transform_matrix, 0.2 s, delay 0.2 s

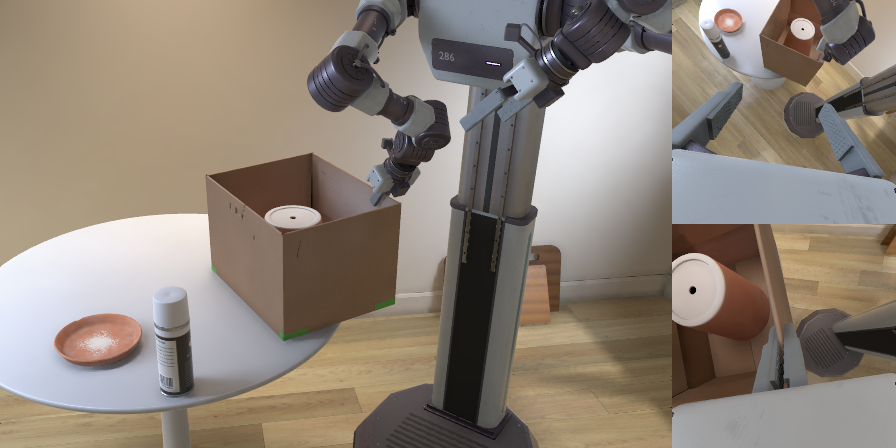R 167 -187 228, -22 -53 -82, -92 38 1, 4. L 406 163 560, -7 -69 -72, -98 16 -6, 104. Camera 1520 605 905, -75 -50 -42, -56 83 3
right matrix: -0.311 -0.924 -0.224 0.167 -0.757 0.384 -0.529 -0.187 0.574 0.005 -0.819 0.228; gripper: 0.004
left matrix: -0.160 -0.985 -0.071 0.406 -0.708 0.165 -0.687 0.163 0.688 -0.059 -0.723 0.560; gripper: 0.104

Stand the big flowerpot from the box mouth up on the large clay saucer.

right matrix: -0.285 -0.938 -0.197 0.154 -0.768 0.347 -0.539 -0.159 0.574 -0.002 -0.819 0.230; gripper: 0.001
left matrix: -0.160 -0.985 -0.071 0.406 -0.708 0.165 -0.687 0.163 0.688 -0.060 -0.723 0.561
